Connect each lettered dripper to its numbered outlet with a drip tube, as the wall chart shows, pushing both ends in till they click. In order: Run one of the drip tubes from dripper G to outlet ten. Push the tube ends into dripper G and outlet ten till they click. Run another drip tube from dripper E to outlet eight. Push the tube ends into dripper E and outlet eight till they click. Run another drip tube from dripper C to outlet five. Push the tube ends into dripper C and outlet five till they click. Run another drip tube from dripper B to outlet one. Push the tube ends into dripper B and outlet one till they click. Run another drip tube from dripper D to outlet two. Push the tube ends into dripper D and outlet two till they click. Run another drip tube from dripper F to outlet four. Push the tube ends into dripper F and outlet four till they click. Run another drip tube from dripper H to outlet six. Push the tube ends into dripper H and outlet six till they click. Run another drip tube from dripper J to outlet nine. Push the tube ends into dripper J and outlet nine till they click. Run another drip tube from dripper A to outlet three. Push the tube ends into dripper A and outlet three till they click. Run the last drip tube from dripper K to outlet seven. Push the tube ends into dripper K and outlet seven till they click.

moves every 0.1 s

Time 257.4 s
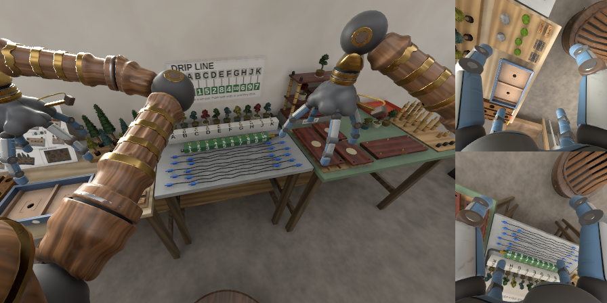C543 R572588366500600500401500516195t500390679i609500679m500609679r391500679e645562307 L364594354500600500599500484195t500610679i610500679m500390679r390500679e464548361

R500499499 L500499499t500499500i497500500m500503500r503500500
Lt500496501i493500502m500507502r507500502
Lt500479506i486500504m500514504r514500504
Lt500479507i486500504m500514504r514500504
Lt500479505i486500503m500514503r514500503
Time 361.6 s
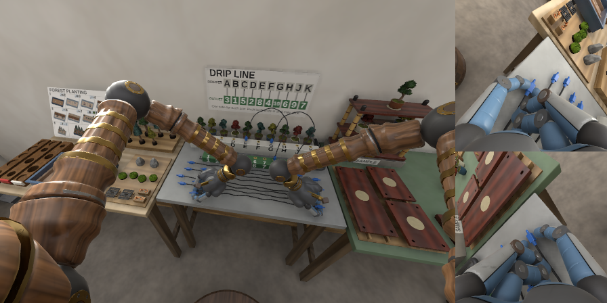C543 R596670350570571491430571510000t500533624i521500679m500472567r478499680e620552328 L461670368429570504430429506000t500468623i515500676m500528567r486500676e430556364

Rt500502498i488501494r512501494
hold
Rr507501496
hold
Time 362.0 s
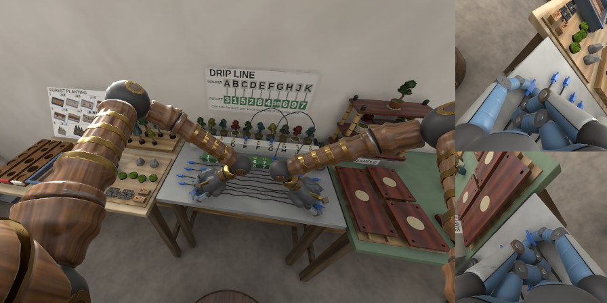C543 R596670350570571491430571510000t500533625i514501676m500472567r485501676e620552328 L461670368429570504430429506000t500468624i515500676m500528567r486500676e430556364

hold
Rt500501495r505500497
hold
Rt500501495
Rt500501496
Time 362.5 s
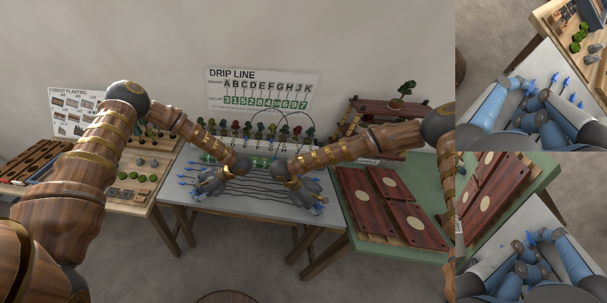C543 R596670350570571491430571510000t500532624i514501676m500472567r485501676e620552328 L461670368429570504430429506000t500468624i515500676m500528567r486500676e430556364

hold
hold
R500495500 L500495499
R500490500 L500489499
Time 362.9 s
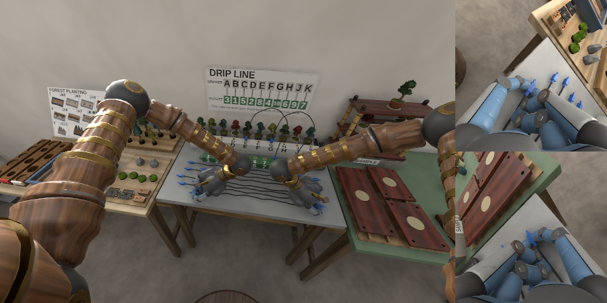C543 R597669350570571491430571509000t500532623i514501676m500472567r485501676e620551327 L461669368429570504430429506000t500468623i515500676m500528567r486499676e430555364

R499484499 L499482499
R499478499500500501500 L500475499501500499500
R498466502500501504500e507475489 L502462503500499496500e487471494
R497456507501504507500e511467483 L505450508499498492500e478463490
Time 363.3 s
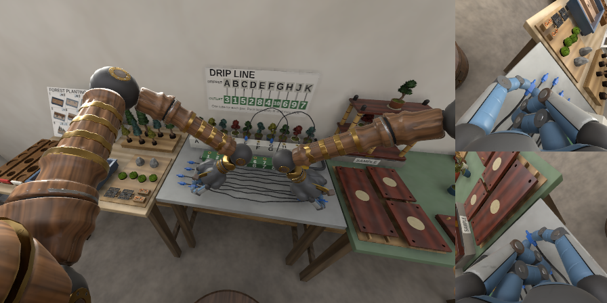C543 R596657351567574490427568511000t500532624i514501676m500472567r485501676e622544324 L462656369432573504427432506000t500468624i515500676m500528567r486499676e426547362

R496450514502511509500e514469481 L508444517499495489500e472462486
R496450520502518510500e513477482 L511444527500492487500e473468486
R497453527503521511500e510483486 L513446536500490486500e478475487
R497457531504521511500e506489490 L514450541500490487500e485483490
